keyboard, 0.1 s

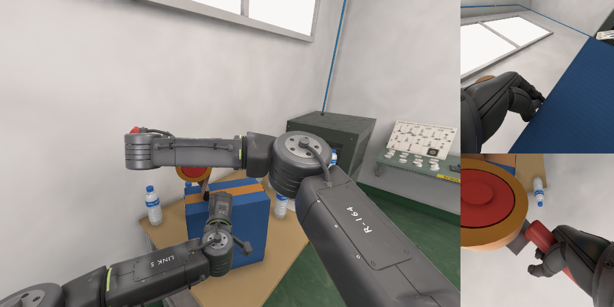R -198 189 531, 12 -20 97, -61 76 23, 0, tips 8 19 105, 20 30 75, 4 25 68, -7 21 69, -17 28 73. L -24 379 472, -16 59 79, -20 77 -61, 0, tips 10 -43 101, 19 -44 106, 3 -46 107, -11 -38 102, -23 -40 92. Base. Head -23 24. Camera 683, 0 40 92, 100 0 0

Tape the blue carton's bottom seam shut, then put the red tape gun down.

R> a8 f2 s2 l1
